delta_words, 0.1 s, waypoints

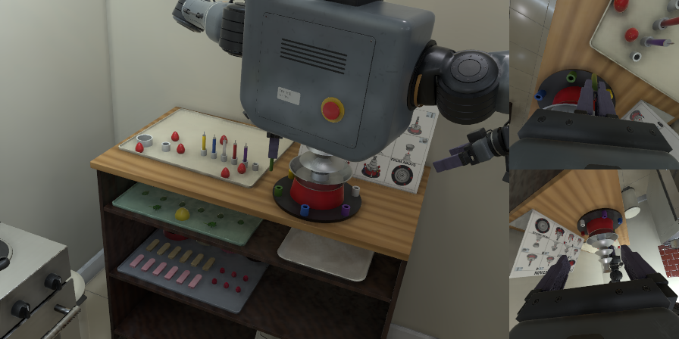R 542 592 1178, -58 64 50, -65 0 -76, 94. L 111 735 1430, 0 100 0, 8 0 100, 11. Base. Camera 861, 4 49 87, 100 -7 0

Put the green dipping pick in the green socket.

R right 0 tipaway 0 L right 19 near 42 ccw 3 close 10 B500500500
